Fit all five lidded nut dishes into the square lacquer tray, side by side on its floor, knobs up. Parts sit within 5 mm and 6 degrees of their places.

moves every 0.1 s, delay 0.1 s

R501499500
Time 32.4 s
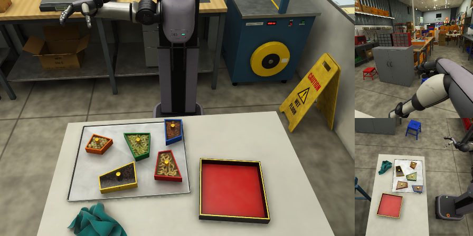C546 R409621491490554416402480499081t513490603i518589604m503590605r489590602e397644576

B502500503
B506501511
B512501521
B518502532
B524503542
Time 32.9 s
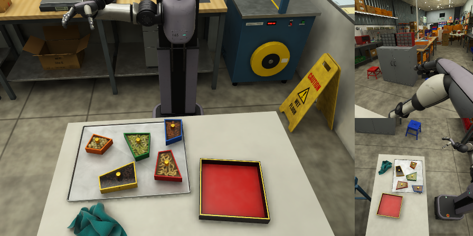C546 R416621481496554416402480493081t513490603i518589604m503590605r489590602e399644565

B529504552
B533505560
B536506566
B539506571
B542506575
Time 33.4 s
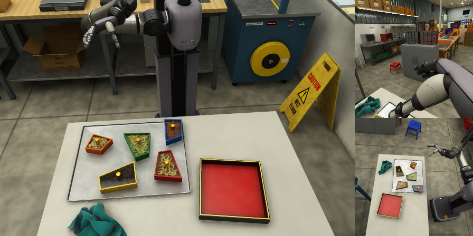C546 R450621444515554417407480470081t513490603i518589604m503590605r489590602e414644523

B543507577
B543507578
B543507578
B542507576
B540507571
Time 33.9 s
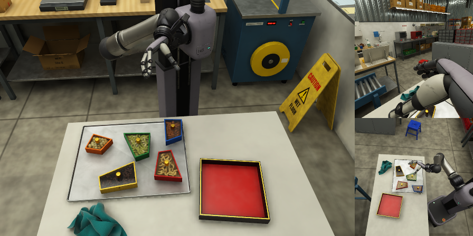C546 R498621414537554424418480446081t513490603i518589604m503590605r489590602e439644484

B537506566
B533505560
B528504552
B524503543
B519502533
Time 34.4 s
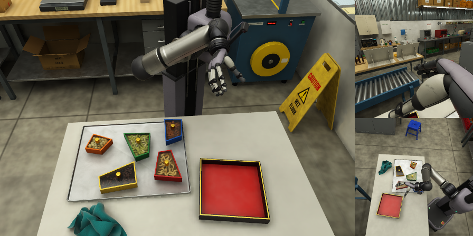C546 R549621398554554435433480428081t513490603i518589604m503590605r489590602e478644449

B513501523
B506501512
hold
hold
R500499502
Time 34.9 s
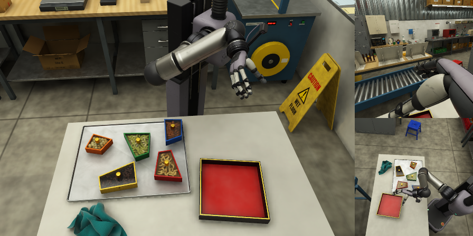C546 R557621397557554438437480425081t513490603i518589604m503590605r489590602e485644444

hold
hold
hold
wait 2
Ri499500500m500494500r500499500
Ri497500500m500472495r500483501
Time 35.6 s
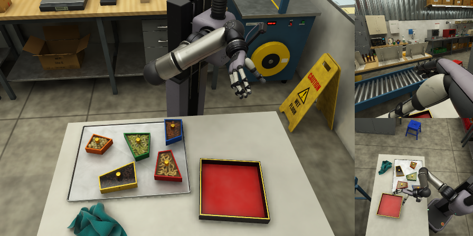C546 R558621397557554438437480425081t513490603i518589604m503588605r489590602e485644445

Ri496500500m501453477r501456489
Ri496500500m502457464r502447464
Rm502477467r502465456
Rr501488467
Rm500498493
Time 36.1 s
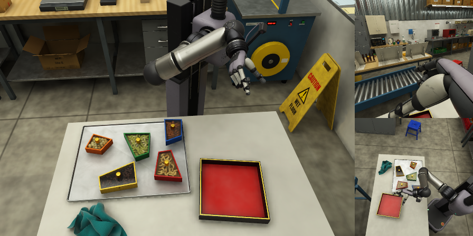C546 R558621397557554438437480425061t513490603i513589604m505537569r491533564e485644445

Rm500499495r500500495
R499500501t500504501i500492501
R491505500501503501500t500512501i500484501
R480511498502506501500t500512501i500485501
R467518497504510502500t500512500i500487500
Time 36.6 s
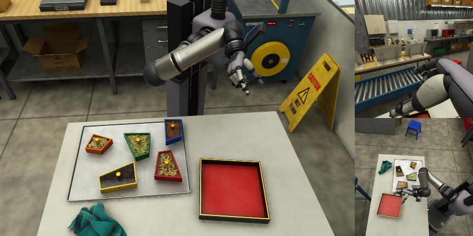C546 R555622397555555437435480426047t513497605i513577605m505536562r491533556e485645445

R457523495505513502500t500511500i500494500e490530506
R451527494506516502500t500511500i500495500e487529511
R448530494507517502500t500505500i500497500e483527516
R446530495507517502500t500503500
R445531495507517502500i500496500
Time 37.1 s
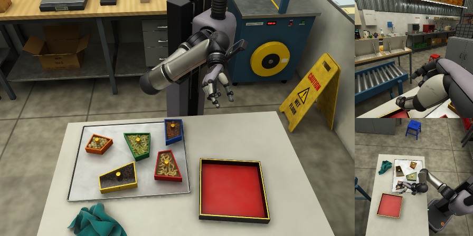C546 R534634394539562432421485441027t513511605i513567605m505536562r491533556e480658448

R446531494507517501500t501509499i501489499m500500498r500500498
R447532493507517501500t500502500i500497500m500501500r500500499
R447532493507517501500t500499500i500503500
R447532493507517500500t499497500m500500501r500500501
R447532493507517500500
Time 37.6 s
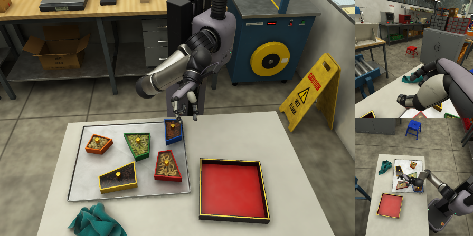C546 R508649391520570431408489462023t513514604i513563605m505537562r491533555e474671458

R448533493507516499500
R449534493506516499500
R450535494506516499500
R450535494506516499500
R451536493506516498500
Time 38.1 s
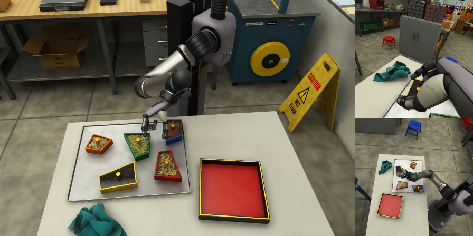C546 R481667387503577437401494488025t512513604i513565605m505536562r491533556e470680469

R452538492506515498500
R453540492506515498500
R455542494505514498500
R457543495504513498500
R464542497504511498500
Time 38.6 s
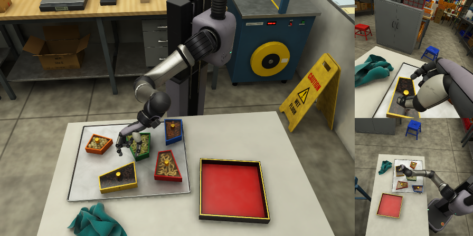C546 R461684384493582444400498509025t512513604i513565605m505536562r491533556e469682472

R471540497503509498500e503508502
R481535498502506499500
R489530499501504499500
R496522501
R499515501
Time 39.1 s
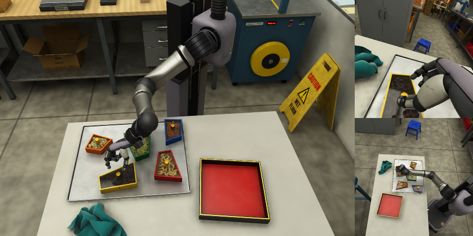C546 R450702383489585448402500520025t512513604i513565605m505536562r491533556e470686474

R501508501
hold
hold
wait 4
R502498501
hold
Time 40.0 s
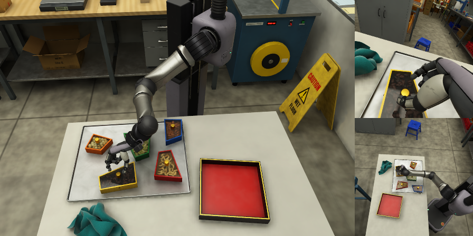C546 R450704384489585448402500520025t512513604i513565605m505536562r491533556e470686475

hold
hold
R502502500
R503505500
R503508501
R503510501
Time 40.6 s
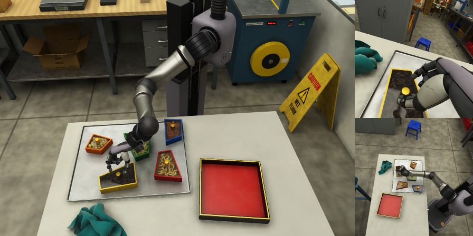C546 R450705384489585448402500520025t512513604i513565605m505536562r491533556e470687475

R502511501
R501511501t500505500i500496500
R501509500
R501506500t500505500i500496500
R501503500t500504500i500496500
